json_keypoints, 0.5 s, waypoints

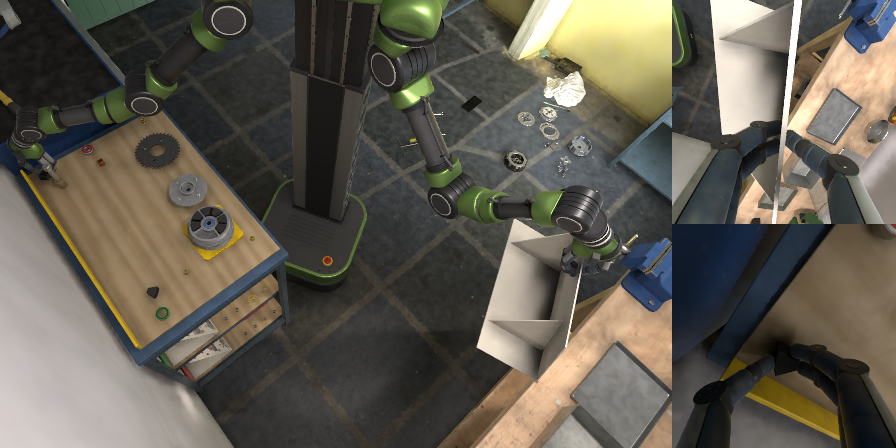R 444 -799 886, 13 4 -99, -26 97 0, 19, tips 0 -18 145, 12 15 145, -12 21 147. L 341 780 1240, 2 23 -97, 7 97 23, 0, tips 0 6 145, 12 -8 146, -12 -8 146. Base. Camera 904 296 2176, -44 -9 -89, -33 94 7
{"right": {"points": [427.6, -803.6, 1004.8, 448.6, -817.8, 885.9, 438.7, -780.3, 886.0], "thumb": [0.0, -18.0, 144.9], "index": [11.5, 15.2, 145.4], "middle": [-11.5, 20.6, 147.0]}, "left": {"points": [339.1, 752.5, 1357.1, 341.8, 789.4, 1242.5, 340.4, 770.0, 1237.9], "thumb": [0.0, 6.2, 144.8], "index": [11.5, -7.5, 146.1], "middle": [-11.5, -7.6, 146.1]}, "base": [0.0, 0.0, 0.000]}

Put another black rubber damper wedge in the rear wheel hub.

{"right": {"points": [427.3, -803.7, 1025.2, 446.6, -810.9, 906.4, 440.9, -787.9, 906.4], "thumb": [0.0, -9.0, 141.9], "index": [11.5, 11.1, 144.2], "middle": [-11.5, 9.6, 144.0]}, "left": {"points": [339.5, 752.2, 1358.1, 342.2, 789.0, 1243.5, 340.8, 769.6, 1238.9], "thumb": [0.0, -15.8, 132.8], "index": [11.5, 12.2, 135.5], "middle": [-11.5, 12.9, 134.6]}, "base": [-0.1, -0.3, 0.000]}
